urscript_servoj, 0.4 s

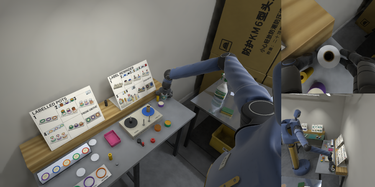R joints 72 75 -103 83 -52 -28 -108, 672 -866 36, 19 -43 -89, -92 -40 0, 70, tips 0 -47 177, 15 45 178, -15 45 178. Torso joints 839. Base. Camera 279 354 1155, 35 -67 -66, -88 -47 0
servoj([1.2636, 1.3123, -1.7905, 1.4453, -0.9044, -0.4850, -1.8762])
rq_move(138)
set_thumb([0.000, -0.047, 0.177])
set_index([0.015, 0.045, 0.178])
set_middle([-0.015, 0.045, 0.178])
set_torso([0.839])
set_base([0.000, 0.000, 0.0000])

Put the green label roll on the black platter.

servoj([1.2631, 1.3141, -1.7907, 1.4468, -0.9025, -0.4851, -1.8774])
rq_move(155)
set_thumb([0.000, -0.042, 0.177])
set_index([0.015, 0.041, 0.178])
set_middle([-0.015, 0.041, 0.178])
set_base([0.000, 0.000, 0.0002])
